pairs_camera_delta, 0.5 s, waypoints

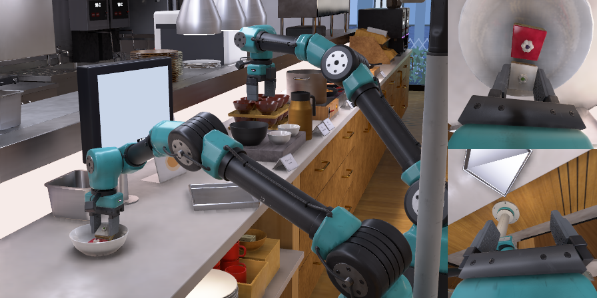R 125 -181 2131, 2 97 23, 58 -19 79, 94. L -331 222 1773, -1 98 20, -93 -8 35, 44. Camera 666, -2 -97 -23

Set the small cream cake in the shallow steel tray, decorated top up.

L: position x=+30 y=-81 z=+15 rotation rx=+1.5 ry=+11.1 rz=+2.6 grip=-3
